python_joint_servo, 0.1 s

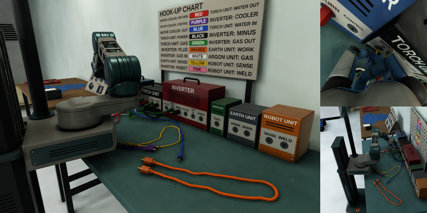R joints -3 -86 59 78 50 27 145, 467 468 57, 69 5 -73, 7 -100 0, 12, tips 0 -12 156, -14 0 128, 0 19 158, 23 0 97. Torso joints 594. Base. Camera -9 -726 391, 45 85 -28, 88 -47 -2
arm.servo_j([-0.057, -1.502, 1.023, 1.361, 0.880, 0.478, 2.523])
arm.gripper.move(0.012)
arm.move_thumb(0.000, -0.012, 0.156)
arm.move_index(-0.014, 0.000, 0.128)
arm.move_middle(0.000, 0.019, 0.158)
arm.move_ring(0.023, 0.000, 0.097)
torso.move(0.594)
base.move(0.000, 0.000, 0.000)

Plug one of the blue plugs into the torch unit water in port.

arm.servo_j([-0.061, -1.495, 1.026, 1.356, 0.882, 0.480, 2.521])
arm.gripper.move(0.000)
arm.move_thumb(0.000, -0.005, 0.152)
arm.move_index(-0.016, 0.000, 0.126)
arm.move_middle(0.000, 0.006, 0.152)
arm.move_ring(0.024, 0.000, 0.099)
